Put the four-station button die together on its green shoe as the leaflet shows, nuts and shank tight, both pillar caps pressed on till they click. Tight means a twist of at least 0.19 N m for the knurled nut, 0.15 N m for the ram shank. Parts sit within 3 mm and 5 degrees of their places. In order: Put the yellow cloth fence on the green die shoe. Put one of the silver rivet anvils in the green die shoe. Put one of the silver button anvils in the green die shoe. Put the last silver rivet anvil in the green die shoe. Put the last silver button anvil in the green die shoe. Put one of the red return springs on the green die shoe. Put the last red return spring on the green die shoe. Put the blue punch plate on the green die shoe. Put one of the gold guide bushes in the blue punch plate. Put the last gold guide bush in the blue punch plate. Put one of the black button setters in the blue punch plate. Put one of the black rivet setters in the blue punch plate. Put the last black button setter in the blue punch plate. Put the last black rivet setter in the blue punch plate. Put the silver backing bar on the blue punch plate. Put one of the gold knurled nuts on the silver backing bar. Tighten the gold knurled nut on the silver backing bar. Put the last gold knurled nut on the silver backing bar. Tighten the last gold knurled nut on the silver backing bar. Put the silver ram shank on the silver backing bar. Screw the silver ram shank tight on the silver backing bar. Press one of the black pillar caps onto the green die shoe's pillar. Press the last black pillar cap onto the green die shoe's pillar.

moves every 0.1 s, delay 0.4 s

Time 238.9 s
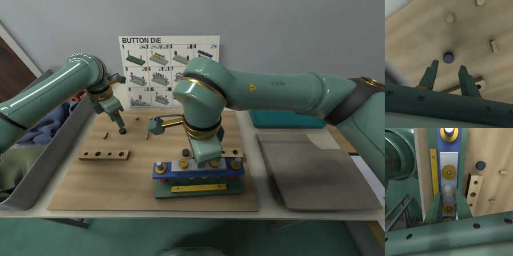C550 R504588297500600501473500596024e575546306 L429607345500600500577500436040e392561284 E500550

R500500499500522500500
R501500499500521500500
R501500499500514500500
hold
hold
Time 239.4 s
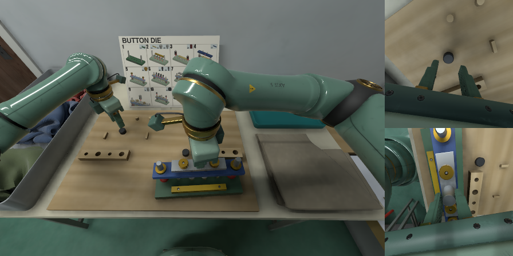C550 R504588297500600501486500599024e575547306 L429607345500600500577500436040e392561284 E500550

hold
R500500499500511500500
R500500499500521500500
R501500499500520500500
R501500499500514500500
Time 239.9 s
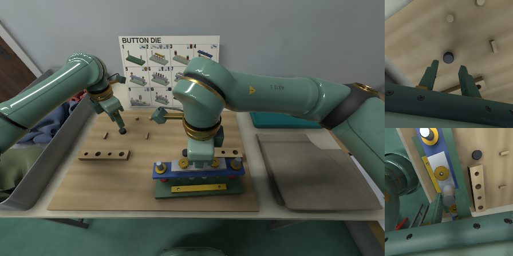C550 R504588297500600500503500600024e574549305 L429607345500600500577500436040e392561284 E500550

R501500499500508500500
hold
hold
R500500499500502500514
R500500499500502500509
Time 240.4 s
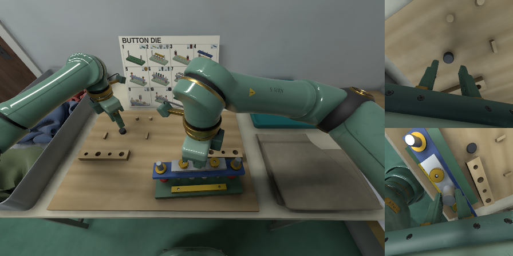C550 R505588297500600500527500596024e574551305 L429607345500600500577500436040e392561284 E500550

hold
hold
R500499499500496500500
R500500499500475500500
R500500500500453500500
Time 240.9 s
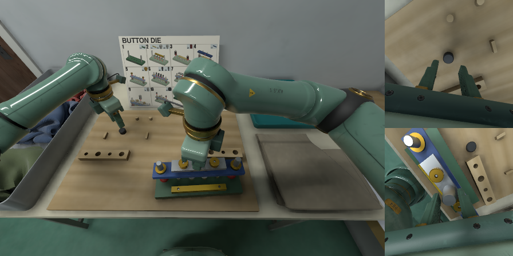C550 R505588297500600500529500596033e574552305 L429607345500600500577500436040e392561284 E500550

R500499500500441500500
R500499500500439500500
R500499500500439500500
R500499499500439500500
R500499499500439500500e502485501
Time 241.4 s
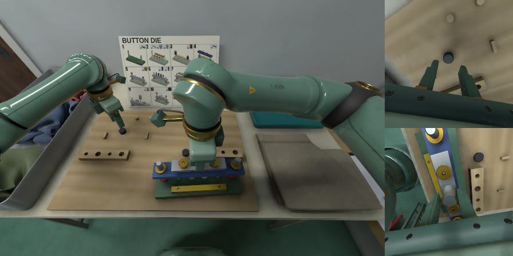C550 R505588297500600500484500599033e575548305 L429607345500600500577500436040e392561284 E500550

R500500499500439500500
R500500500499439500500
R499499500500442500500
R499499499500457501500
R500499499500475500467
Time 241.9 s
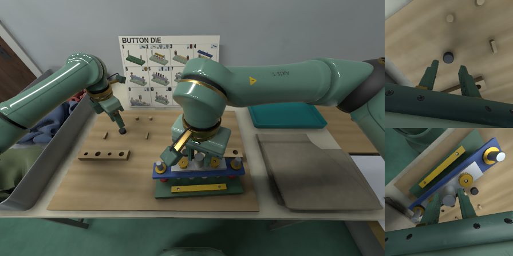C550 R504588296500600500404500529033e576538306 L429606345500600500577500436040e392561284 E500550

R501499500500489500500
R500499500
hold
hold
hold
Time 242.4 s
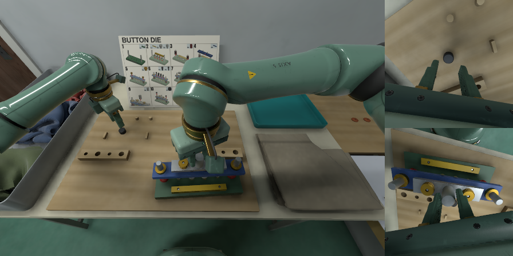C550 R504588296500600500411500454024e576531306 L429606345500600500577500436040e392561284 E500550

R500499499500510500500
R500499499500520500500
R500499499500520500500
R501499499500514500500
R500499499500508500500
hold
R500499500
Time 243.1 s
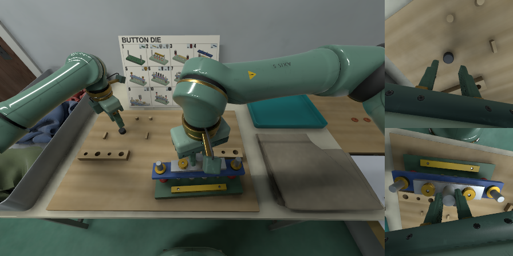C550 R504588296500600500406500465024e576532306 L429606345500600500577500436040e392561284 E500550

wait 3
R501499500
hold
hold
R501499501500512500500
R500499501500522500500
R501499500501521500500
R501499499500514500500
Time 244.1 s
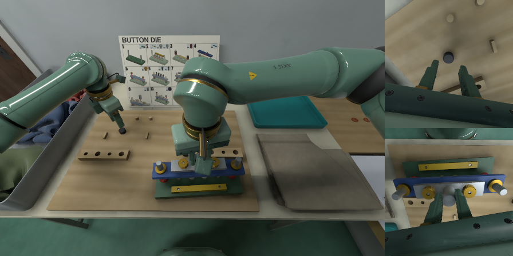C550 R505588296500600500403500476024e576532306 L429606345500600500577500436040e392561284 E500550

R500499499500507500500
R500499500500503500500
hold
hold
R501499500500511500500
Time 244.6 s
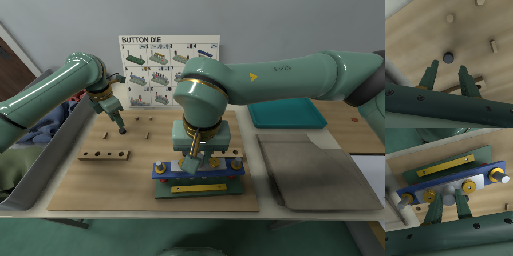C550 R505588296500600500400500501024e576534306 L429606345500600500577500436040e392561284 E500550

R501499500500521500500
R501499499500520500500
R501499499500514500500
R501499499500508500500
hold
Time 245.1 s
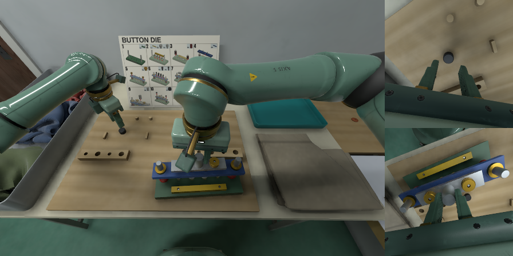C550 R505588297500600500401500513024e576535306 L429606345500600500577500436040e392561284 E500550

hold
R501499500500512500500
R501499500500522500500
R501499499500521500500
R501499499500514500500
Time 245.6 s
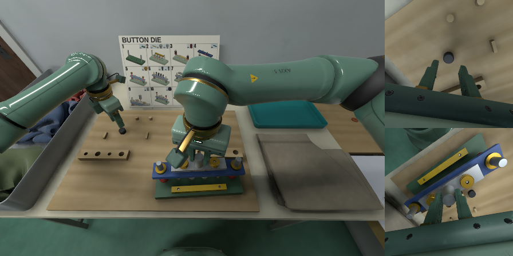C550 R505588297500600500404500528024e577536306 L429606345500600500577500436040e392561284 E500550

hold
hold
hold
R500500498500511500500
R500500498500521499500
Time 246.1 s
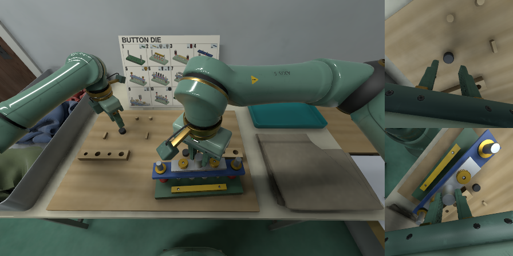C550 R505587297500600500415500552024e577538306 L429606345500600500577500436040e392561284 E500550

R501500499500519500500
R501500500500513500500
R501500500500508500500
hold
hold
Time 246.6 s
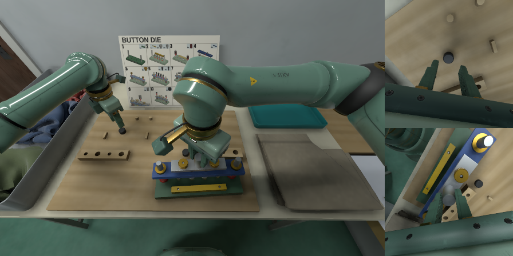C550 R504587296500600500425500567024e576540306 L429606345500600500577500436040e392561284 E500550

R501500499500512500500e499507499
R501500499500522500500
R501500499500521500500
R501500499500513500500
R501500499500507499500
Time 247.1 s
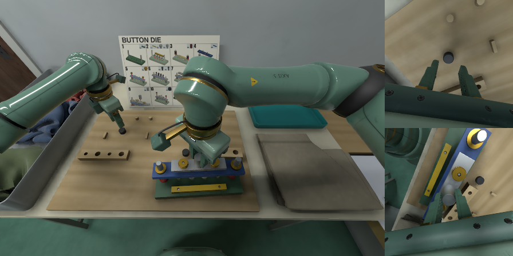C550 R505587297500600500432500573024e576541306 L429606345500600500577500436040e392561284 E500550

hold
hold
R500500499500511500500
R501500499500520500500
R500500499500519500500
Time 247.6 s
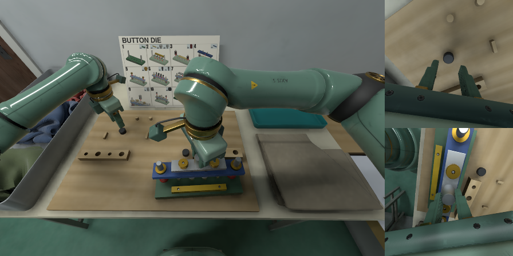C550 R505588297500600500453500588024e576544306 L429607345500600500577500436040e392561284 E500550

R500500499500514500500
R500500499500508500500
hold
hold
R500500499500512500500
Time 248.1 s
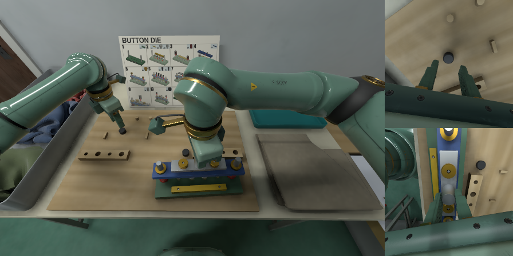C550 R505588297500600500473500596024e576546306 L429607345500600500577500436040e392561284 E500550

R500499499500522500500
R500499499500520500500
R500499500500513500500
R500499500500507500500
hold
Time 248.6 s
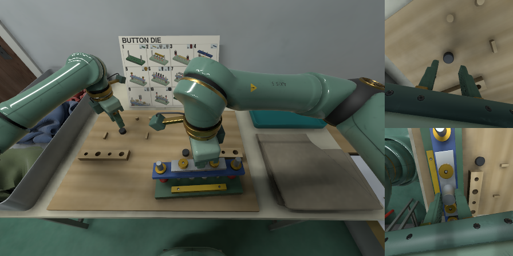C550 R505588297500600500487500599024e575547306 L429607345500600500577500436040e392561284 E500550

hold
R500499500500511500500
R500499500500521500500
R500499500500520500500
R500499500500514500500
